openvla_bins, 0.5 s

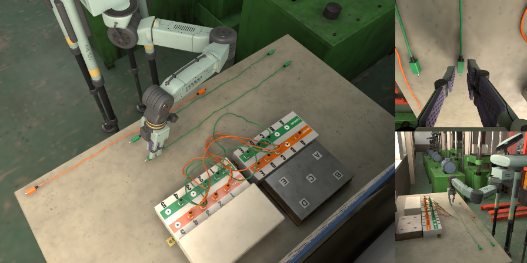R -155 62 1079, -17 62 77, 63 67 -40, 21. Base. Camera 1009, 1 -52 -86

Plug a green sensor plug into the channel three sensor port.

128 139 146 128 128 128 45 128 128 128
